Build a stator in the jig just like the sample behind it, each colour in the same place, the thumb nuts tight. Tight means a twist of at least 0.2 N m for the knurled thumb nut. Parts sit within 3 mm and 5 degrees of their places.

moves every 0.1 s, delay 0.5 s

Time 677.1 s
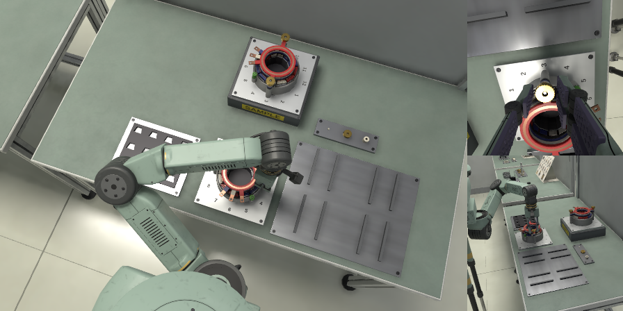C572 R523769320500600500464500407032e434722307

R500500500500440500500e500502501
R500500500500439500500e501504503
R500500500500438500500e501500500
R500500500500439500500e500497498
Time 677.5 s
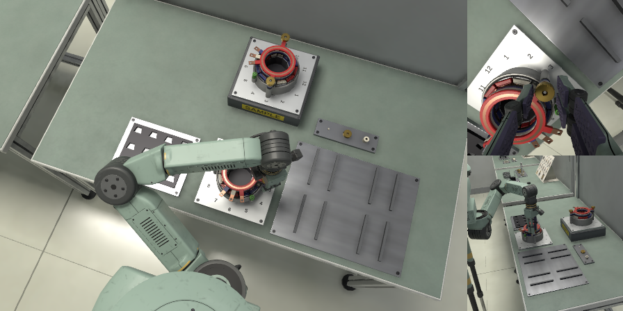C572 R523769320500600500549500413032e434722307

R500500500500439500500e500498499
R500500500500439500500e501499500
R500500500500441500500e500492495
R500500500500451500500e500494496
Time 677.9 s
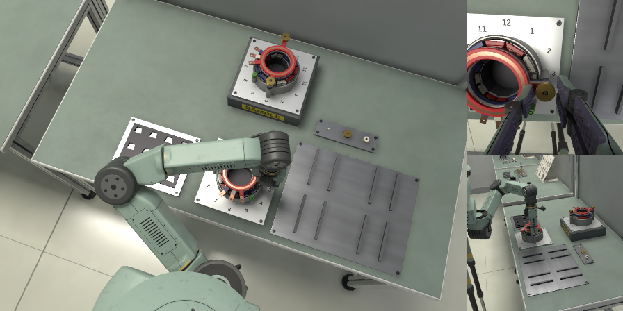C572 R523769320500600500598500481032e434723307

R500500500500466500486e500500500
R500500500500492500500
R500500500500518500500
R500500500500541500500e503527518
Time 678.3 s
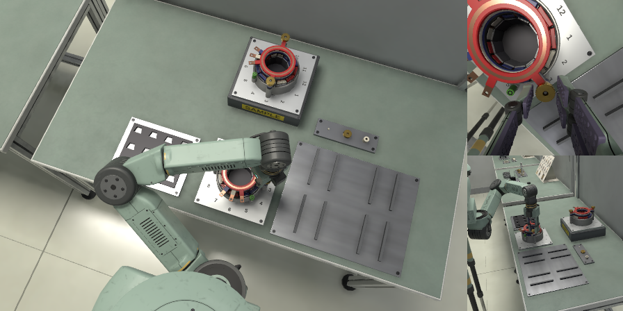C572 R523769320500600500577500563032e434722307

R500500500500554500500e505529519
R500500500500559500500e504519512
R500500500500562500494e502506504
R500500500500561500500e500498499
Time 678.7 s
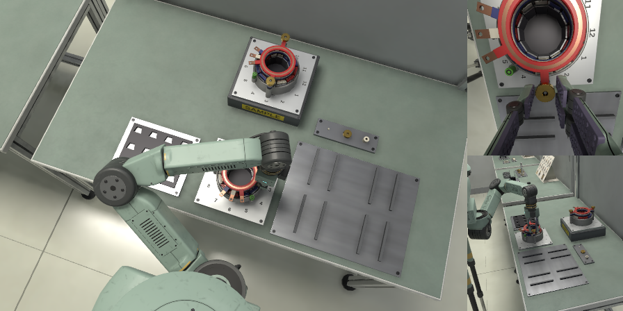C572 R523769320500600500540500592027e434721306

R500500500500561500500e500500500
R500500500500561500500e501503502
R500500500500562500500e501502501
R500500500500561500500e500497498
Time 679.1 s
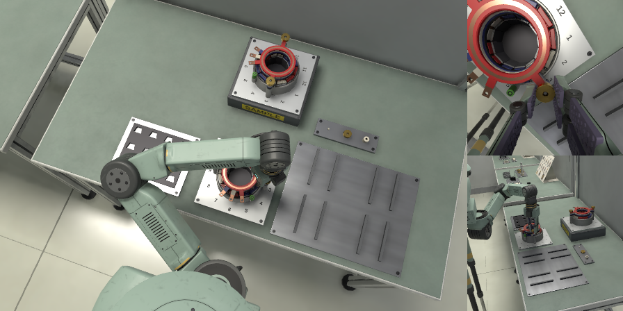C572 R523769320500600500589500545023e435731312

R500500500500562500500e501500500
R500500500500561500500e501501501
R500500500500561500500e501500501
R500500500500562500500e500498499
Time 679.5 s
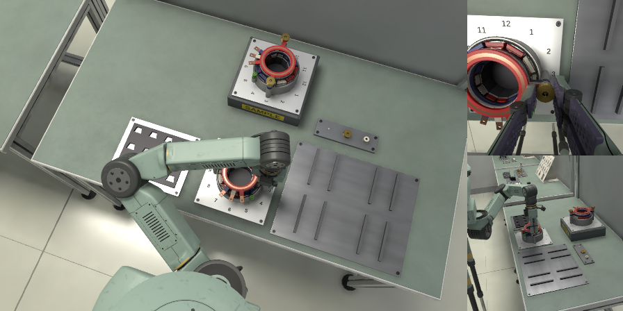C572 R523769320500600500591500460023e436731313

R500500500500561500500e500496498
R500500500500561500500e501501501
R500500500500560500500e500501501
R500500500500561500500e500498499
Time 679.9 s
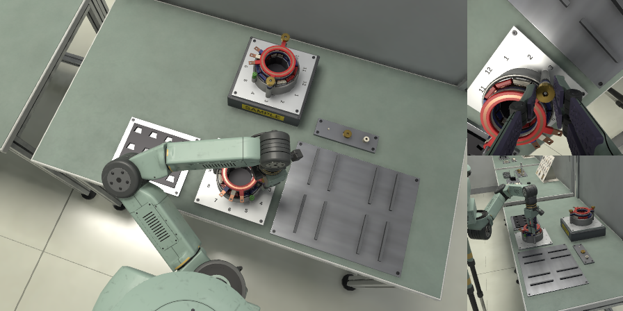C572 R523769320500600500528500404023e436731313

R500500500500562500500e500498499
R500500500500563500500e501503502
R500500500500561500500e501503502
R500500500500561500500e501499500
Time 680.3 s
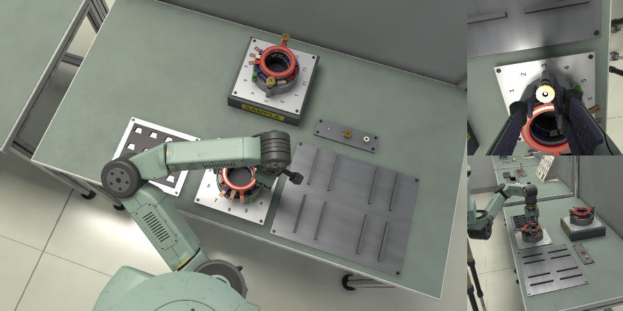C572 R523769320500600500443500418023e436731313

R500500500500561500500e499499499
R500500500500561500500e502506504
R500500500500559500500e502508505
R500500500500548500500e501505503
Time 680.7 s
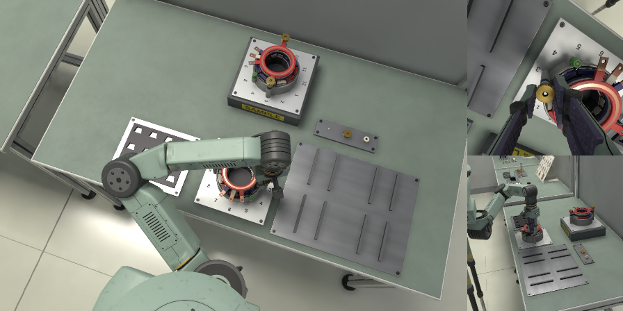C572 R523769319500600500400500491023e436731313

R500500500500535500500
R500500500500520500500
hold
hold
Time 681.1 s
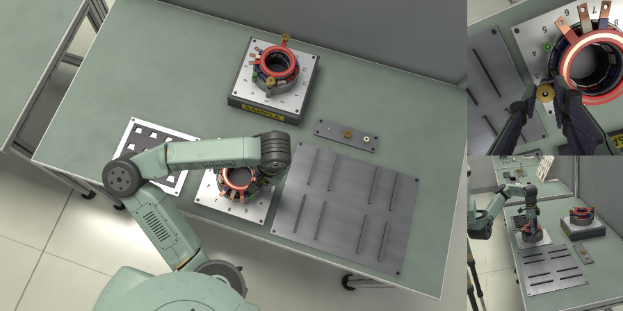C572 R523769319500600500430500572023e436732314

hold
R501500500500488500510e497491495
R501500500500473500509
R500500500500457500500
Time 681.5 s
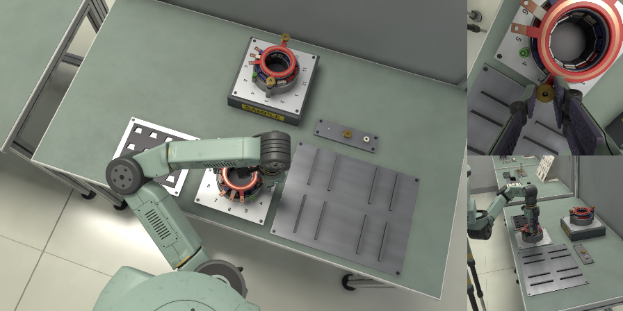C572 R523769319500600500476500597023e437735315

R500500500500445499500e493469479
R500500500500440499500e495471480
R500500500500440500500e498486490
R500500500500438500500e500498498
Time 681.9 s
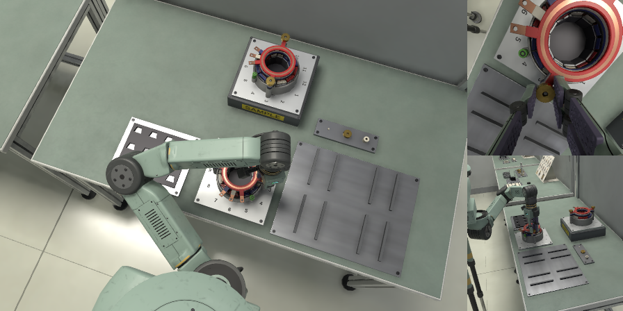C572 R523769319500600500472500596025e437734315

R500500501500438500500e500501501
R500499501500439500500e500501501
R500500500500439500500e500502501
R500500500500439500500e499498498
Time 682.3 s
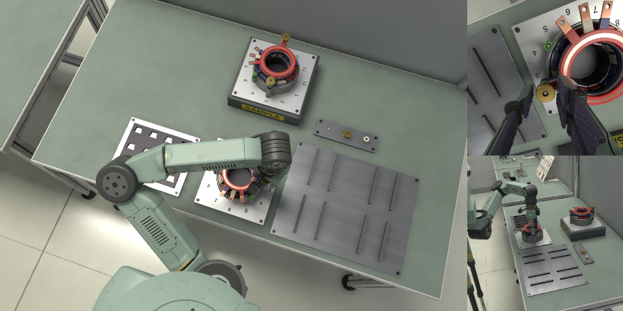C572 R523769319500600500416500554032e435723308

R500500500500438500500e499496497
R500500500500439500500e499500500
R499500500500439500500e500505503
R499500500500439500500e500501500
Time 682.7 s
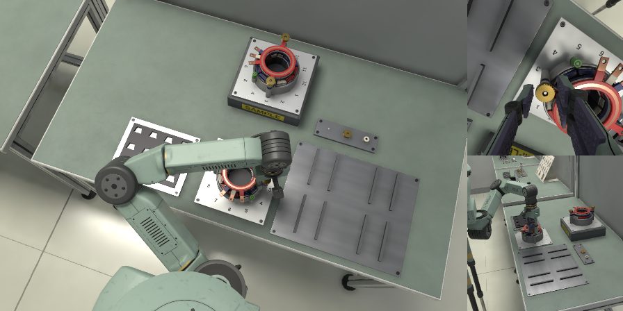C572 R523769320500600500405500469032e435722307

R500500500500439500500e500498498
R500500500500439500500e500499499
R500500500500438500500e500501501
R500500500500439500500e500501501
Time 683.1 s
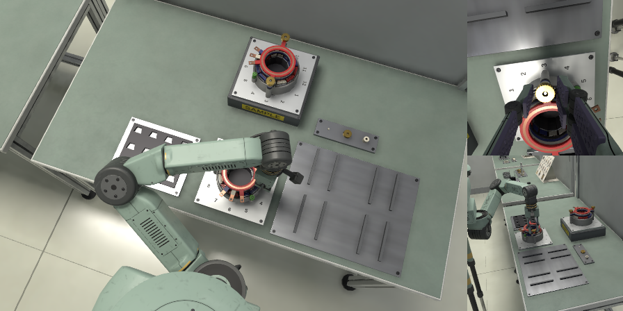C572 R523769320500600500464500407032e435722307

R500500500500439500500e501501501
R500500500500437500500e501502501
R500500500500438500500e500499499
R500500500500439500500e501498499
